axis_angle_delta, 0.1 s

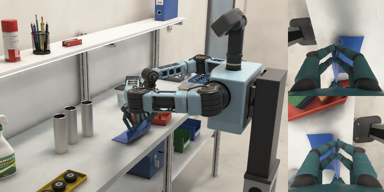R 501 -134 91, 0 0 -100, -100 9 0, 0, tips 19 -7 132, 19 9 132, -19 8 131, -19 -9 131. L 513 17 91, -1 0 -100, 100 -8 -1, 1, tips 19 8 131, 19 -9 131, -19 -13 130, -19 5 130. Camera -334 1536 839, 44 -84 -32, -89 -46 1

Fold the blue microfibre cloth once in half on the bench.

right position: 1.3 -0.1 0.1; rotation: -0.18 -0.98 -0.07 0.2; gripper: 0.0; thumb: 0.0 1.3 -0.6; index: 0.0 -1.9 -0.9; middle: 0.0 -1.7 -0.8; ring: 0.0 1.7 -0.8
left position: 1.2 -0.1 0.1; rotation: -0.01 -1.00 0.09 0.2; gripper: 0.0; thumb: 0.0 -1.1 -0.5; index: 0.0 1.7 -0.8; middle: 0.0 1.4 -0.6; ring: 0.0 -1.5 -0.8
